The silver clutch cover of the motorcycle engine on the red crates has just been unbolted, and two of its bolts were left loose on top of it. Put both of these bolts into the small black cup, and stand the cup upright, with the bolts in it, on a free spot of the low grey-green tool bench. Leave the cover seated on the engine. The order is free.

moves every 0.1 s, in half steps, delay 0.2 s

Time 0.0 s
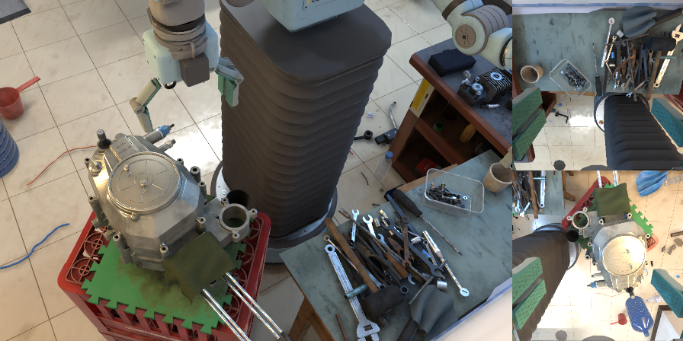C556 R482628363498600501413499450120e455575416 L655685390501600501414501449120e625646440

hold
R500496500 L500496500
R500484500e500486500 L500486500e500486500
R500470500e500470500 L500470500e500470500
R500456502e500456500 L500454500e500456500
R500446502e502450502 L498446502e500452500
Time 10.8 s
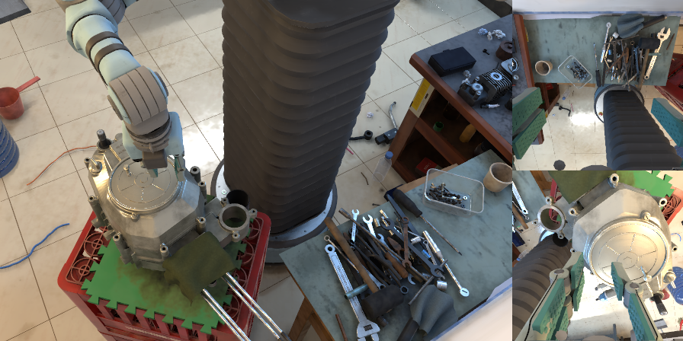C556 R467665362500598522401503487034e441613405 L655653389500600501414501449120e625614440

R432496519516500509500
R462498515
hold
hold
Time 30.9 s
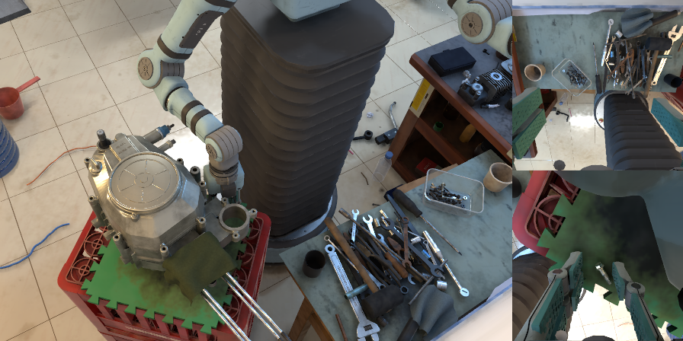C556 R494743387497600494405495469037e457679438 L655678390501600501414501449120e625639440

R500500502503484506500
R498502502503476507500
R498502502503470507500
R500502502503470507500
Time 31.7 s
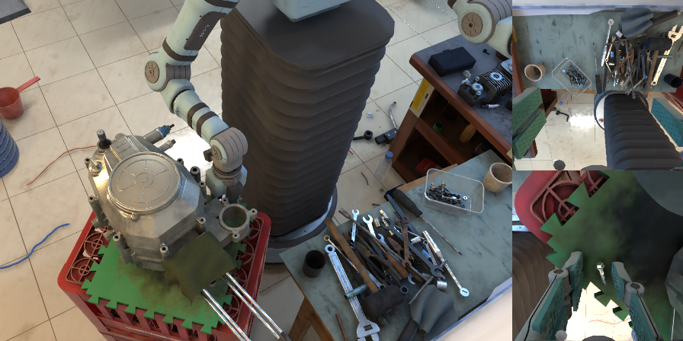C556 R493743387492600495418491444030e460681438 L655678390501600501414501449120e625639440

R500502500
R500502500500500500500
R500502500500500500484
hold
hold
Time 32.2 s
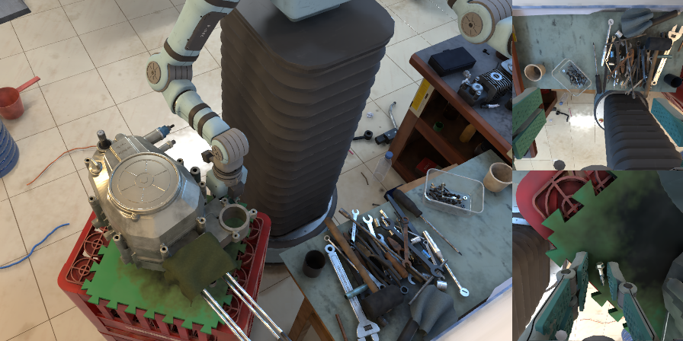C556 R493744387491599495421490439024e461682438 L655678390501600501414501449120e625639440

hold
hold
hold
R500498500
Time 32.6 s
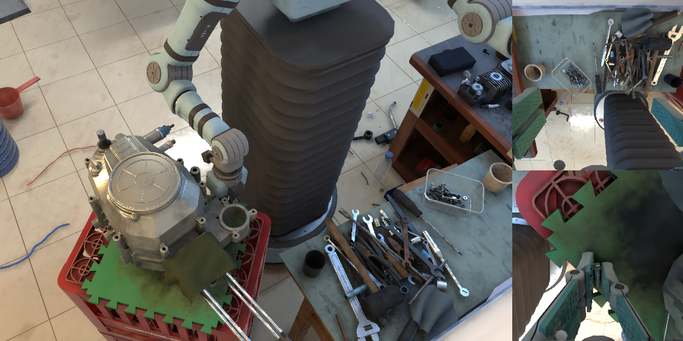C556 R493744387491599495421490439009e461682439 L655678390501600501414501449120e625639440

R500496502
R500490502
R502484502
R502484502
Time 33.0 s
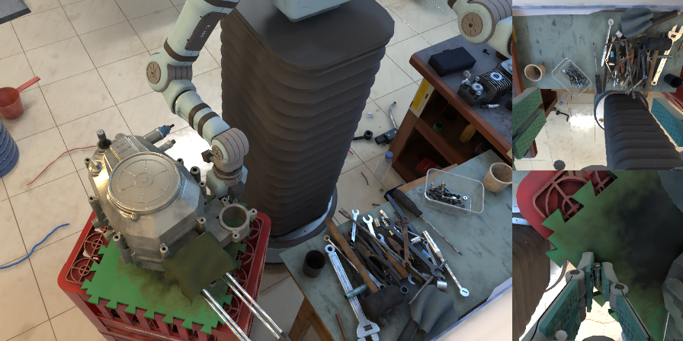C556 R493743388491599495421490439009e461682438 L655678390501600501414501449120e625639440

hold
hold
hold
R520490506500502498500
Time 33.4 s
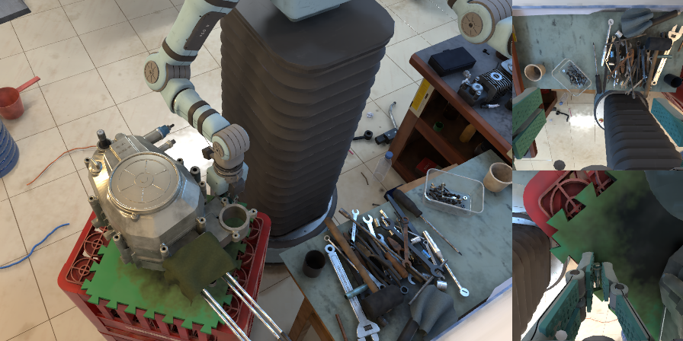C556 R493741388491599495421490439009e460681438 L655678390501600501414501449120e625639440

R541478510497504494500
R561470511496506491500
R576470506493508487500
R589474497493508487500
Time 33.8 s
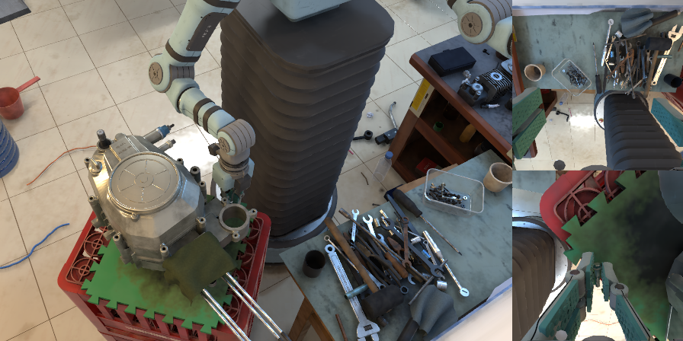C556 R499738389493600494420491441009e462683439 L655678389501600501414501449120e625639440

R593482488493508487500
R596492481493506487500
R593502476492506489500
R590514470490506490500
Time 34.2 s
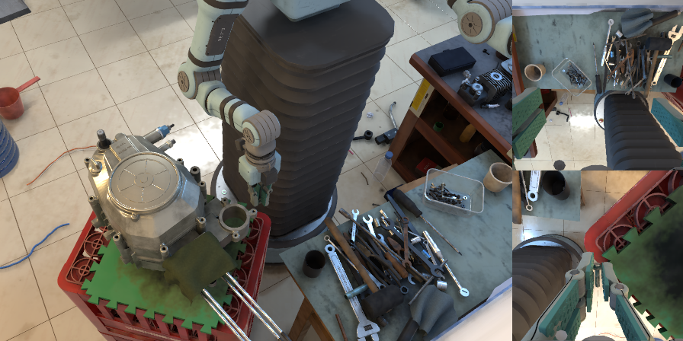C556 R517734388502599489416495446009e477689442 L655678390501600501414501449120e625639440

R586524469490504492500
R583536466490502492500
R574542463492502491500
R567552465493502493500
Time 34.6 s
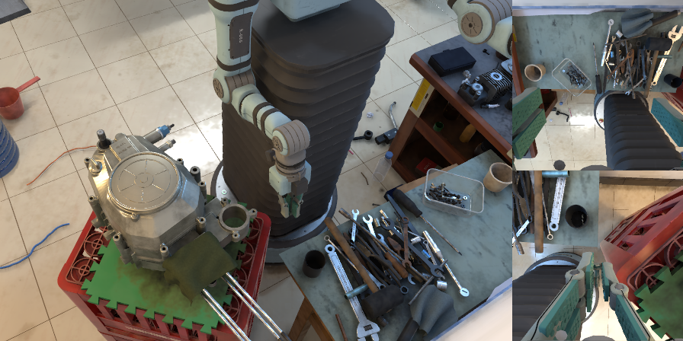C556 R535738382507598484414498449009e498692443 L655678390501600500414501449120e625639440

R563562467493502493500
R554568471493502493500
R540570476
R525568483495500497500
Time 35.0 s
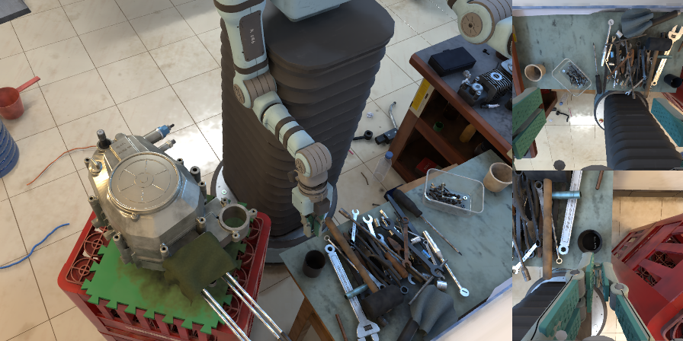C556 R549750375510598480413499450009e510691439 L655678390501600500414501449120e625639440

R514562489495500497500
R509550494
R505538495
R502520498
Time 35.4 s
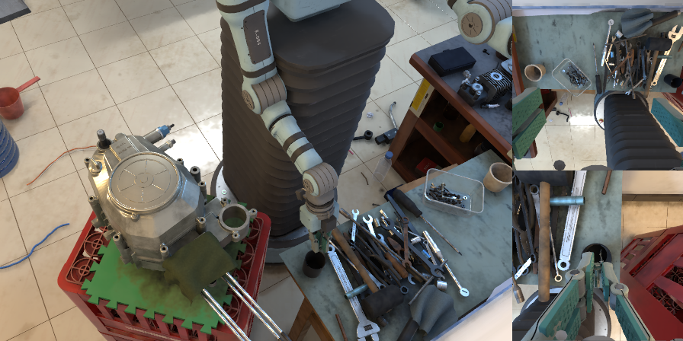C556 R555763371511597478413499450009e515689432 L655678390501600500414501449120e625639440

R498508498
hold
hold
hold
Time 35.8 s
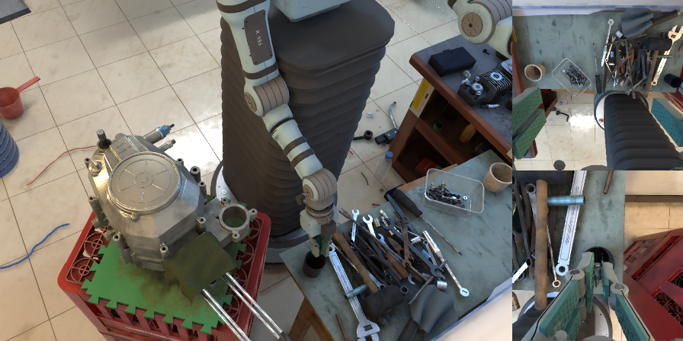C556 R556767371512597478413499450009e516688430 L655678390501600501414501449120e625639440

hold
R502512498498500498500
R503524495
R503530495
R502528498
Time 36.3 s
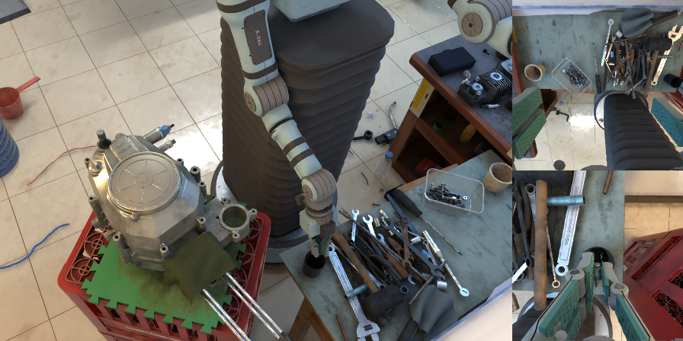C556 R556768371512597477413499450009e516688429 L655678390501600501414501449120e625639440

R502524500
R502518500498500498500
R500512500
R500512500
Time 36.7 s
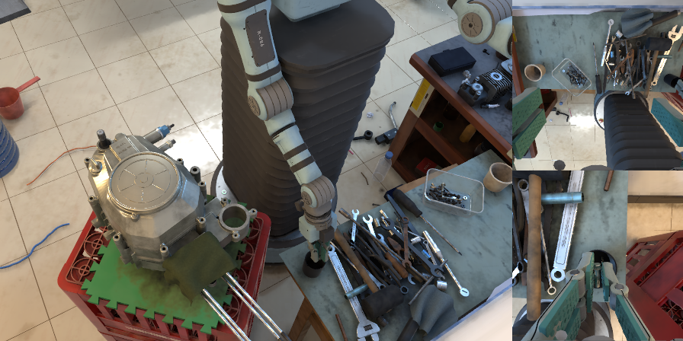C556 R556774370512596477413499450009e518686425 L655678390501600501414501449120e625639440

R500510500
R500508500
R500504500
hold
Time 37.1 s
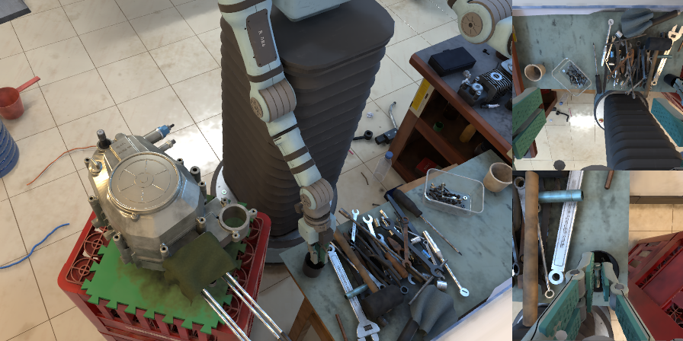C556 R556777370513596475413499450009e520684422 L655678390501600500414501449120e625639440

hold
R500500500500500500511
hold
hold
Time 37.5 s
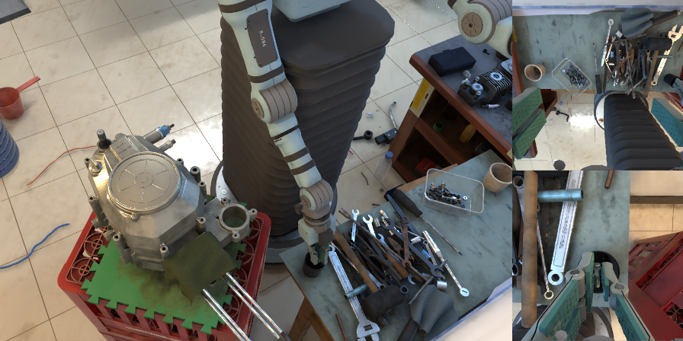C556 R556777370513596476413499450009e520684422 L655678390501600501414501449120e625639440

hold
R500498500
R500492500
R500482502502500500540
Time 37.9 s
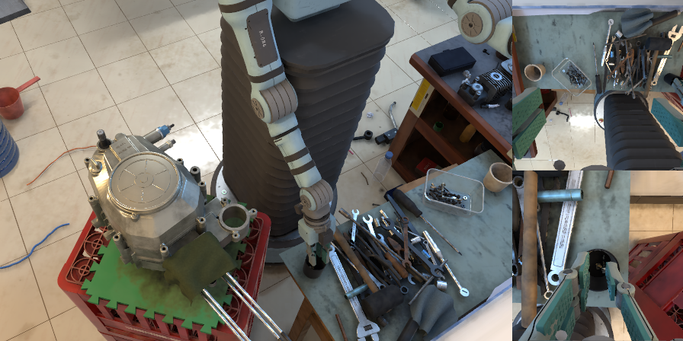C556 R556778370513596476413499450020e520684422 L655678390501600501414501449120e625639440

R500468502502500502540
R500456500505500503540
R500446500507500505540
R500440500512500508534
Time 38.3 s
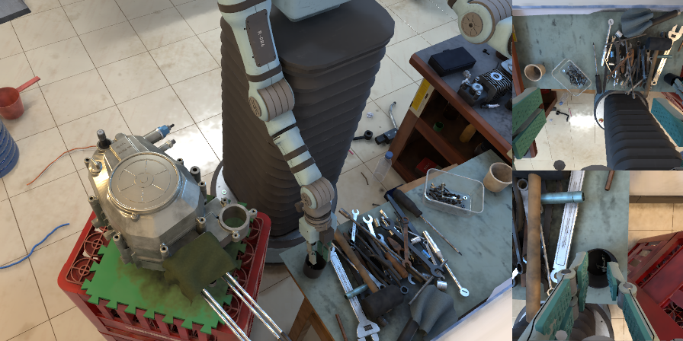C556 R556774370513596477413500450029e518686425 L655678390500600501414501449120e625639440

R502440498516500511500
R501442496521500512500
R503450493520500510500
R503464495516500509500
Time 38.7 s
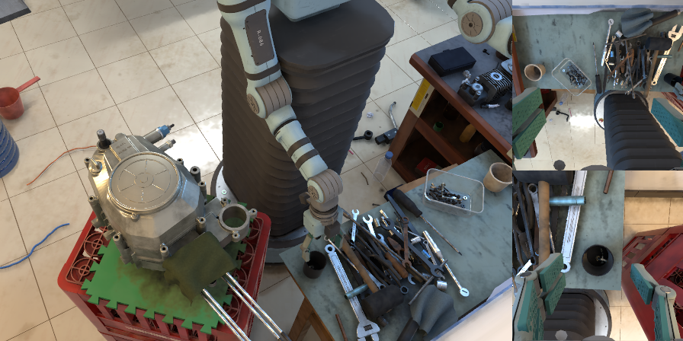C556 R556762370508598484413499450081e518686427 L655678390500600501414501449120e625639440

R502480500511500506500
hold
R500498500
hold
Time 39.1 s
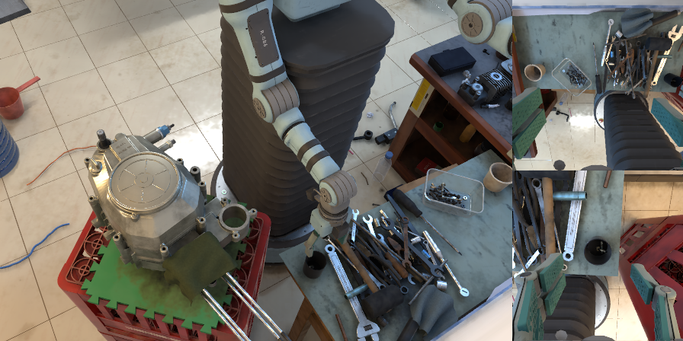C556 R557754369502600494413499450081e521683422 L655678389501600501414501449120e625639440

hold
hold
hold
hold
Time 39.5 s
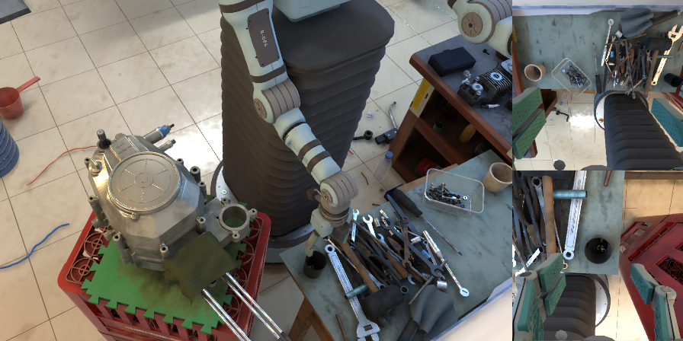C556 R557754369502600495413499450081e521683421 L655678390501600501414501449120e625639440

hold
hold
hold
hold
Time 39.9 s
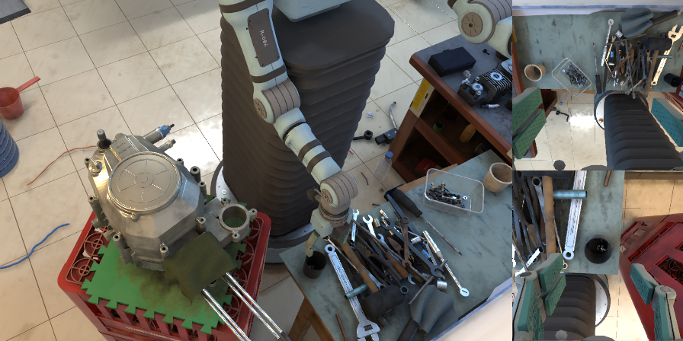C556 R557754369502600495413499450081e521683421 L655678390501600501414501449120e625639440

done
